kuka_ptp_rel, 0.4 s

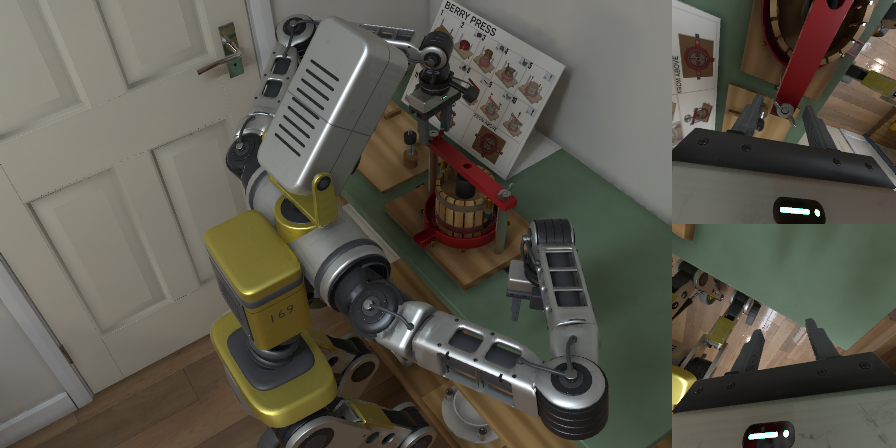R joints 121 71 -116 129 -80 86 12, 331 -271 151, 0 0 -100, 69 -73 0, 58. L joints 115 42 -108 96 -72 88 149, 462 201 203, 0 0 -100, -99 -15 0, 56. Torso joints 329. Base. Camera -283 -771 1198, 31 62 -72, 85 -52 -9

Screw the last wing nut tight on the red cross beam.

L: PTP_REL {A1 0.35, A2 -0.11, A3 -0.56, A4 -0.05, A5 0.26, A6 -0.33, A7 11.18}
